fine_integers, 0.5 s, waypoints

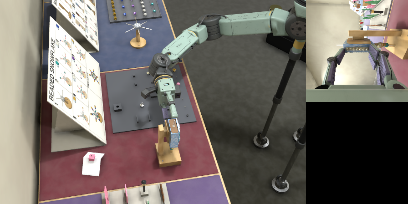R 787 315 139, 0 100 -7, 1 -7 -100, 68. Base. Camera 980 1059 1110, -11 -65 -75, -98 17 0
78670,31499,13871,-16387,-29,-52,6808,0,0,0

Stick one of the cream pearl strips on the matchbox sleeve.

78690,29728,13742,-16502,-83,-40,6808,0,-4,-1
